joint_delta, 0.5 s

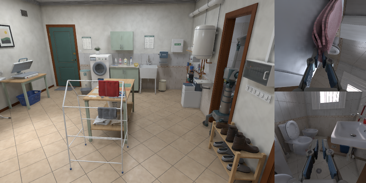R joints -1 -3 -11 130 -164 38 -17, 513 -91 968, 94 35 0, 35 -94 0, 10. L joints 27 19 5 95 -28 -78 -44, 584 534 882, 47 73 -50, 27 42 87, 9. Torso joints 322. Base. Camera -1409 -2727 1711, -7 94 -32, 100 8 0

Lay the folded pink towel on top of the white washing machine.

L503501500501502496497523 B500500500
